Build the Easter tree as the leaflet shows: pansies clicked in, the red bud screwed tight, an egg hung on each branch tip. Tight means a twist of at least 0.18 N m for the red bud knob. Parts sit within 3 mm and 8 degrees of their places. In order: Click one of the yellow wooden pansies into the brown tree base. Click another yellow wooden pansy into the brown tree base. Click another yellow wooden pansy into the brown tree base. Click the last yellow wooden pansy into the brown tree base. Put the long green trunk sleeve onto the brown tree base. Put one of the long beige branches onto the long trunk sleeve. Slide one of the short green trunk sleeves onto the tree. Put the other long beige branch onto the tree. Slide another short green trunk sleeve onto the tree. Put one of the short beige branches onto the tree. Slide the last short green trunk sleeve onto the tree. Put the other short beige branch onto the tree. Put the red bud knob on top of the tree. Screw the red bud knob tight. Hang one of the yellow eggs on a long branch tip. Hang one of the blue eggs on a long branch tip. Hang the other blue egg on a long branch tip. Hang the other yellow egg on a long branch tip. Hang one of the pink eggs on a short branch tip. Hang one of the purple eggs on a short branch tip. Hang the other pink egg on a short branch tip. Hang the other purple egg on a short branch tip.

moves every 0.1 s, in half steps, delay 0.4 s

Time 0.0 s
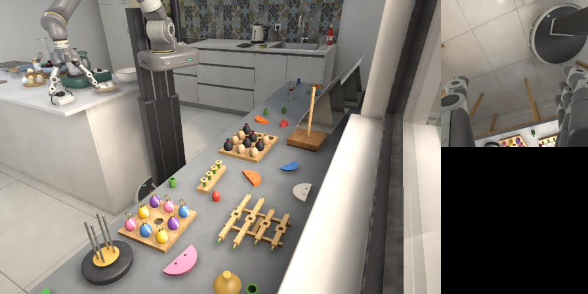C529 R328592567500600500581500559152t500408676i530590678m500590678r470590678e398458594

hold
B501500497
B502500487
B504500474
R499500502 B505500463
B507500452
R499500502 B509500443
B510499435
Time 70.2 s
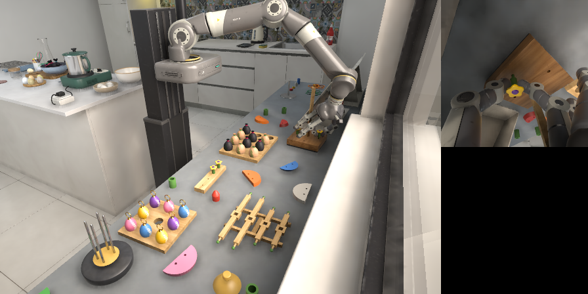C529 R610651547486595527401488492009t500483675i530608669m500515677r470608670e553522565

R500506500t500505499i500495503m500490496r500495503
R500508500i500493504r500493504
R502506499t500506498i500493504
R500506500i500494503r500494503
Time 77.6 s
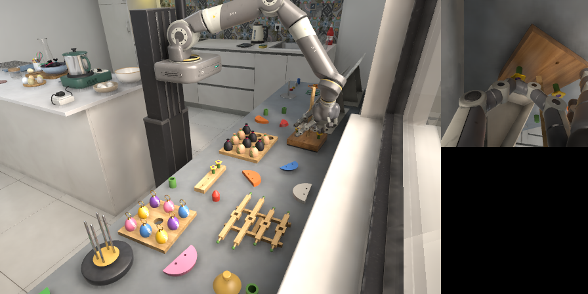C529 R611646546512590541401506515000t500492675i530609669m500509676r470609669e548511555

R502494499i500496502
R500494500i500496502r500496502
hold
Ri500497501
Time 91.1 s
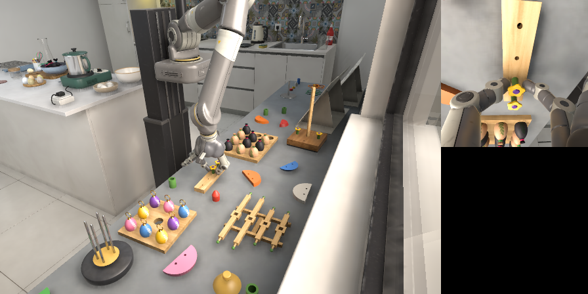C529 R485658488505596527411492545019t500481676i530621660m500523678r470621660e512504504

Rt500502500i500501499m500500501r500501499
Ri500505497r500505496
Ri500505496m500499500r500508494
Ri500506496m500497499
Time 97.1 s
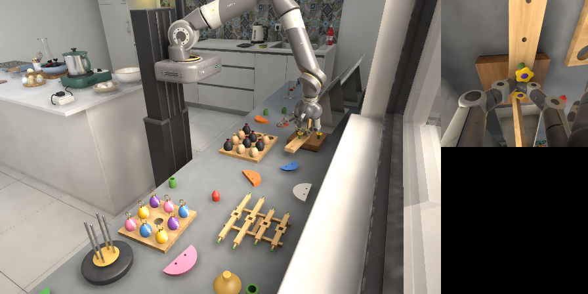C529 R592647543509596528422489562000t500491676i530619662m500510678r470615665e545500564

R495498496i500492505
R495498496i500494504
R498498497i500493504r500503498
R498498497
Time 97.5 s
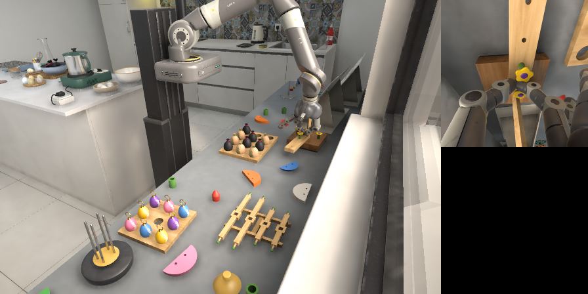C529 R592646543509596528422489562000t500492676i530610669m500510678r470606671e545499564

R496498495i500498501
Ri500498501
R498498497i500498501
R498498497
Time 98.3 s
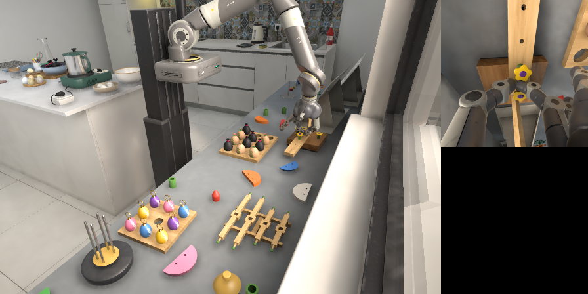C529 R590645541509596528422489562000t500492676i530600675m500510678r470604673e544498563

Ri500499500
hold
Ri500499500
Ri500499500m500489495r500505497
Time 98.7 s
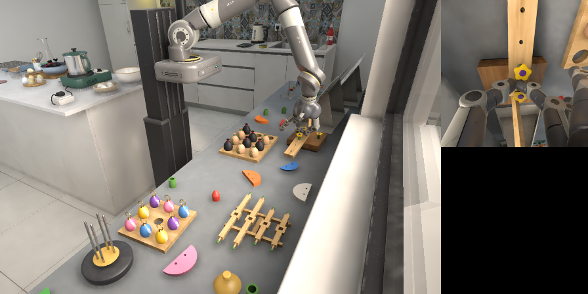C529 R590645541509596528422489562000t500492676i530598675m500510678r470604673e544498563

Rt500497499i500506497m500499498r500509494
Rt500485500i500517490m500517500r500509494
Rt500471500m500527500r500513490
Ri500519487m500530501
Rt500475500i500514489m500527499
Ri500511491m500513499r500505495
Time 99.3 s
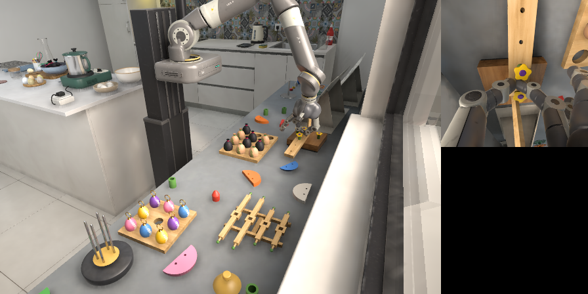C529 R590645541509596528422489562000t500489676i530602673m500512677r470611668e544498563

Rm500503500r500505496
Rr500505496
hold
Rm500498500r500505496
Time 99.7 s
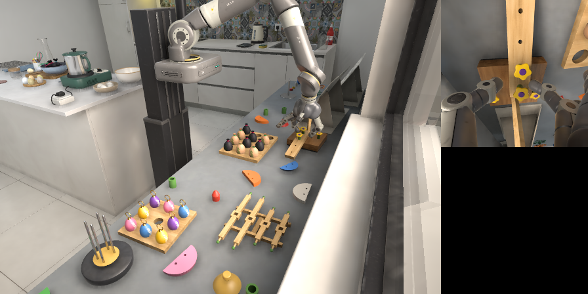C529 R590645541509596528422489562057t500462676i530620660m500542678r470616664e544498563

Rr500505496
Ri500501500
hold
hold
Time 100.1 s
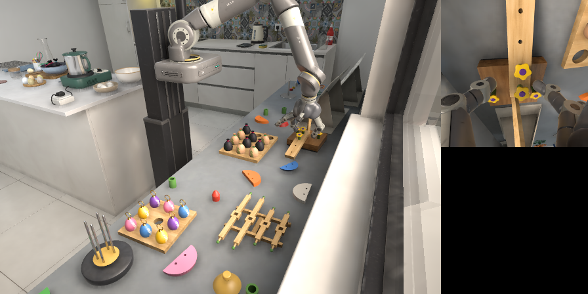C529 R590645541509596528422489562063t500456676i530624657m500542678r470621661e544498563

R500498500
R498494501
R500488500
R502482499
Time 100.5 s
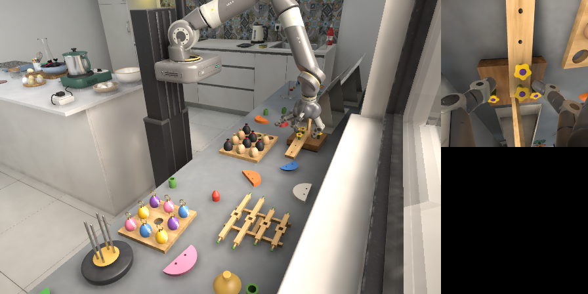C529 R590645541509596528422489562062t500456676i530625656m500542678r470624657e544498563

R500476497
R496474495
R490476490
R486478488
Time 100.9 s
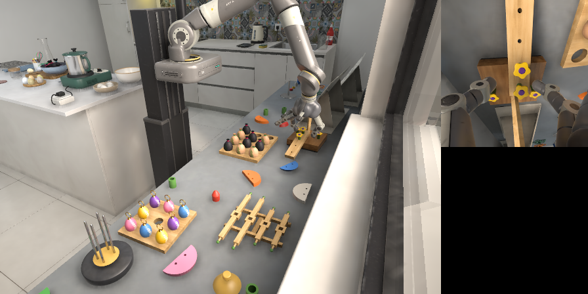C529 R590643541509596528422489562062t500456676i530625657m500542678r470625657e543496563

R488480487
R489484486
R491488487
R493492490
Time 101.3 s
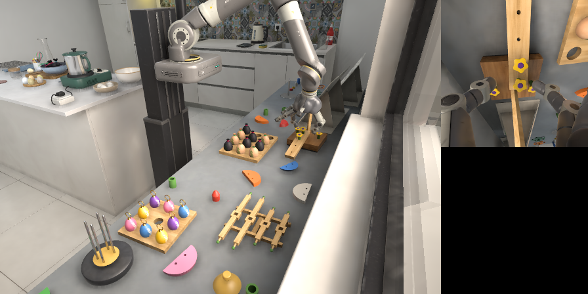C529 R588637539509596528422490562062t500456676i530625657m500542678r470625657e541492563

R495494494
R498496497
hold
hold
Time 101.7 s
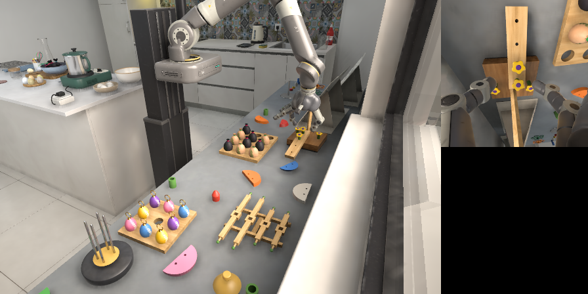C529 R586635536509596528422489562062t500456676i530625657m500542678r470625657e540490562

hold
Rt500493502i500495504m500507502r500495504
Rt500477505i500485511m500523504r500485512
Rt500461503i500478516m500533503r500474518
Rt500458498i500473516m500541498r500471517
Rt500472497i500478512r500480511
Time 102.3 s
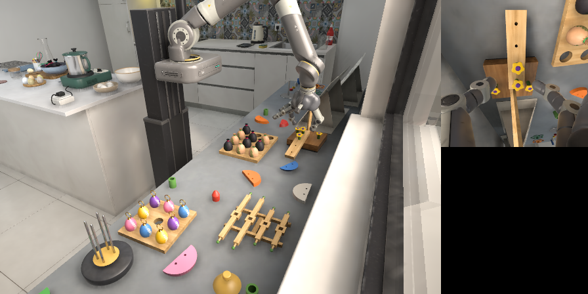C529 R586634536509596528422489562064t500455676i530624658m500543678r470624658e539490562

Rr500488505
Rt500491497m500506498
hold
Rt500501498i500495500m500497499r500495500
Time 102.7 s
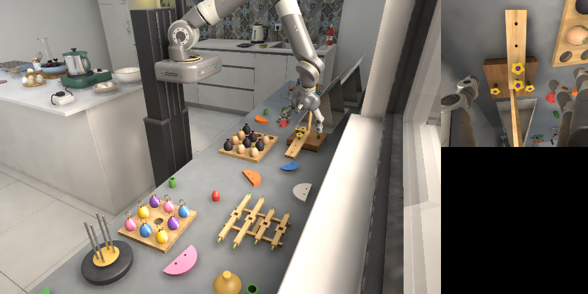C529 R586634536509596528422489562151t500412678i530594677m500587679r470594677e539490562

R497502500t500511499i500487500m500489500r500488500
R496504498m500488500r500488500
R494508495500500497500t500510500i500489500m500489500r500489500
R488510491499498496500t500508500i500489500m500489500r500489500
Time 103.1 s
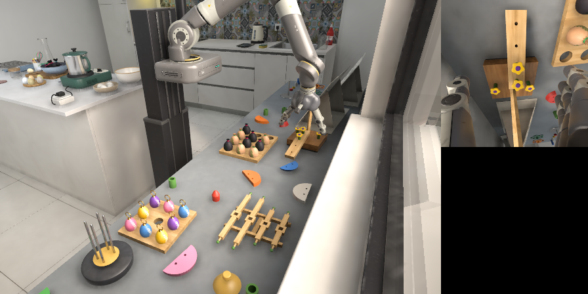C529 R586634536509596528422489562152t500409677i530588678m500588678r470588678e539490562

R484514489499498496500t500507500i500489500m500489500r500489500
R482518486499498496500t500506500i500489500m500489500r500489500
R481520484499498496500t500507500i500489500m500489500r500489500
R483520483499498496500t500507500i500489500m500489500r500489500
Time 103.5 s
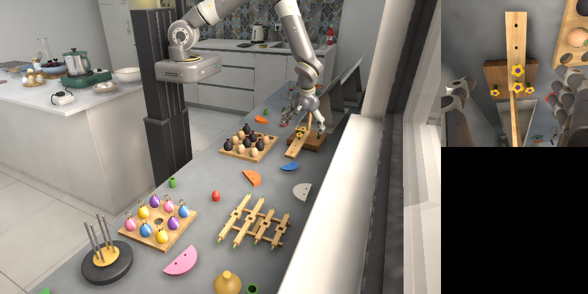C529 R585636535510596528421491561130t500421677i530575678m500574678r470574678e539490561

R481524484499496496500t500508499i500489500m500489500r500489500
R483526487499496496500t500509499i500489500m500489500r500489500
R487528489499498496500t500509499i500489500m500489500r500488500
R491530494t500510500i500488500m500488500r500488500
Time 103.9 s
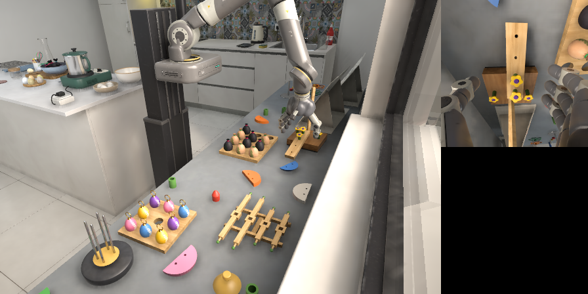C529 R581640531513595527420494560109t500428677i530561678m500561678r470561678e539491556

R496530501500500497500t500511500i500495500m500495500r500495500
R502530506t500511500i500495500m500495500r500495500
R503530508t500511500i500497500m500497500
R503528508t500511500
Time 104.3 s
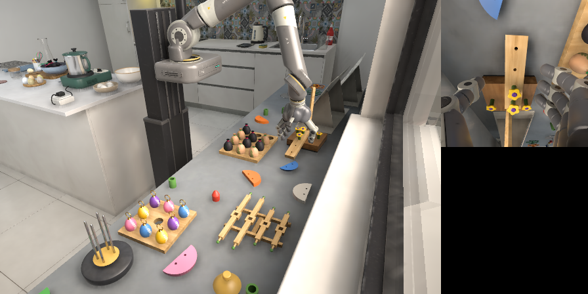C529 R578647529515595527419496558084t500439676i530547678m500546678r470546678e540495552

R502524506t500502500i500497500m500497500r500497500
R501520504t500502500i500499500m500499500r500499500
R502514503t500501500i500499500m500499500
R502512503t500505499i500498499m500498499r500498499
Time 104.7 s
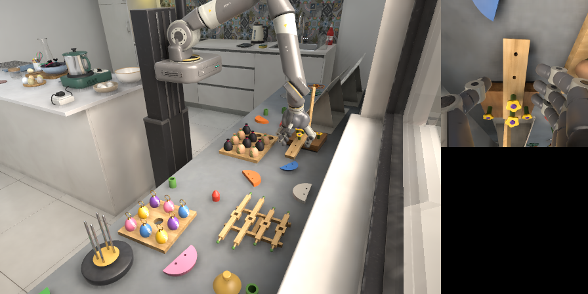C529 R578653531516595528419497558070t500450676i530544678m500543678r470543678e542500550

R501508502t500501500i500499500m500500499r500500499
R500504500t500504500i500498500m500498500r500499500
R500502500t500501500i500501500m500501500r500502500
hold
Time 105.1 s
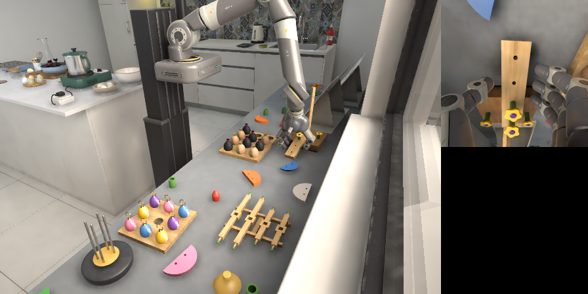C529 R579657532516595528419497558066t500452676i530542678m500542678r470542678e543502550

Rr500501500
Rm500501500
Rt500504500i500496500m500496500r500496500
R500500500t500505500r500495500
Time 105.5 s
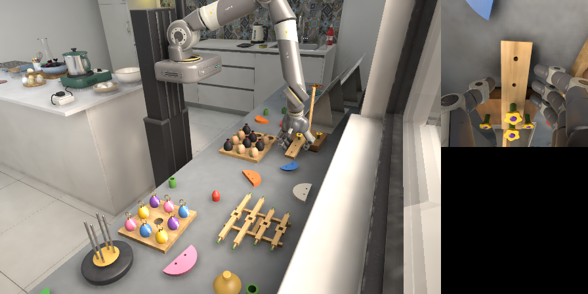C529 R579657532516595527419497558064t500455676i530542678m500542678r470542678e543503549

R500502500i500496500
Ri500499500m500499500r500499500
Rt500502500i500499500m500499500r500499500
Rt500503500i500498500m500498500r500499500
Rt500501500i500499500m500500501r500500501
Rm500499500r500499500
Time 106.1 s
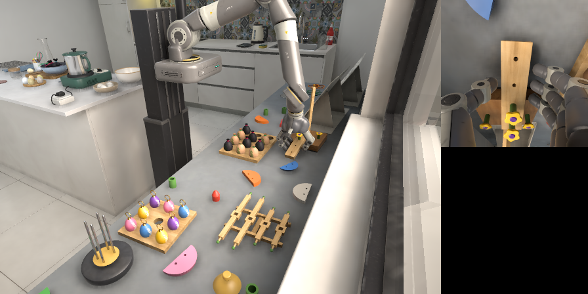C529 R579658532516595527419497558055t500460676i530538678m500538678r470538678e543503549

hold
Rt500504500i500496500m500495500r500495500
Rt500505500i500495500m500495500r500495500
Ri500495500m500495500r500495500
Rt500505500i500495500m500495500r500495500
Rt500505500i500495500m500495500r500495500
Rt500505500i500495500m500495500r500495500
Rt500501500i500499500m500499500r500499500
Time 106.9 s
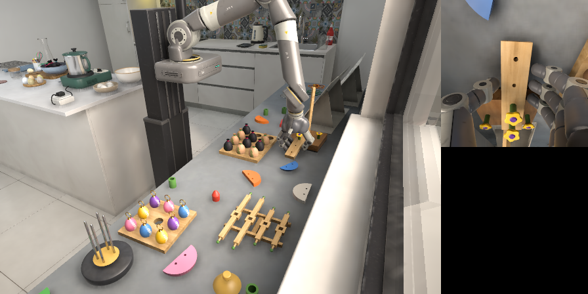C529 R579658532516595527419497558047t500463676i530534678m500534678r470534678e543503549

Rt500506498i500498499m500497499r500497499
Rt500511496i500495498m500495498r500495498
Rt500515496i500493498m500493498r500493498
Rm500493498
Rm500492498r500493498
R498498501i500493498
R498494501
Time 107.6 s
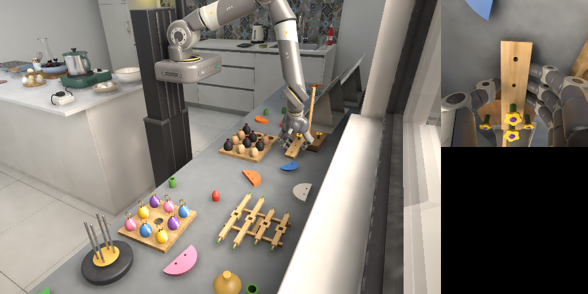C529 R579658532516595527419497558040t500467676i530530678m500530678r470530678e543503549

R499490498
R498486494
R498484494
R496482495
R496484498
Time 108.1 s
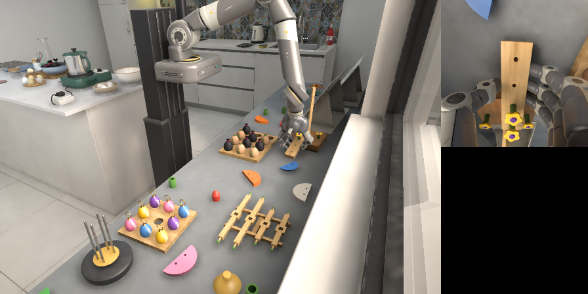C529 R579657532516595527419497558039t500468676i530530678m500530678r470530678e543502550

R498488497
R498492497
hold
hold
